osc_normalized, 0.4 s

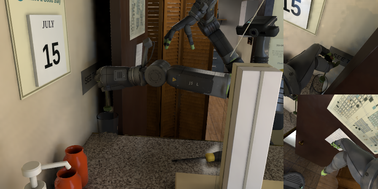R 368 42 1388, 0 0 -100, 100 0 0, 96, tips 15 -12 123, 21 106 124, 4 106 125, -13 107 122, -28 104 102. L 630 375 1311, 57 -71 -42, -82 -54 -20, 2, tips 16 -35 124, 23 -56 125, 7 -48 125, -10 -41 61, -22 -40 55. Camera 387 1175 1522, 13 -94 -31, -99 -13 0

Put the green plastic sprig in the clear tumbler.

[0.000, 0.000, 0.000, 0.000, 0.000, 0.000, -1.00, 0.000, 0.000, 0.000, 0.000, 0.000, 0.000, 0.000, 0.000, 0.000, 0.000, 0.000, 0.000, 0.000, 0.000, 0.000, 0.000, -0.010, -0.070, 0.000, 0.000, 0.000, 1.00, 0.000, 0.000, 0.000, 0.000, 0.000, 0.000, 0.000, 0.000, 0.000, 0.000, 0.000, 0.000, 0.000, 0.000, 0.000]
